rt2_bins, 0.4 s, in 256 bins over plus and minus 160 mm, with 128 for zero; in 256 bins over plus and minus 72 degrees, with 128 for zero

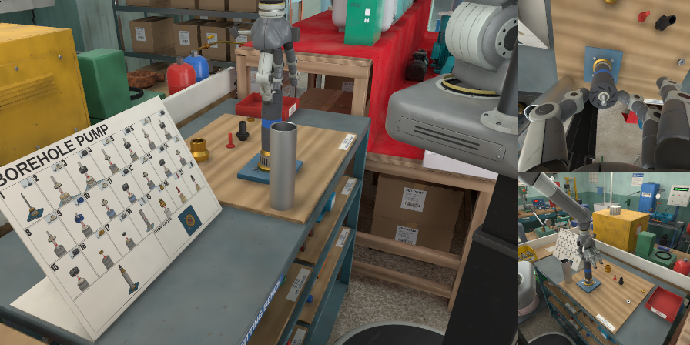R 481 145 244, 0 -3 -100, 47 -88 3, 48, tips 0 -37 177, 30 98 175, 0 34 179, -30 97 175. Base. Camera -238 860 546, 65 -60 -47, -68 -73 0

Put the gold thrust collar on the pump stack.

0 128 128 128 128 128 128 0 128 90 126 128 144 117 128 166 127 128 145 117 128 128 128
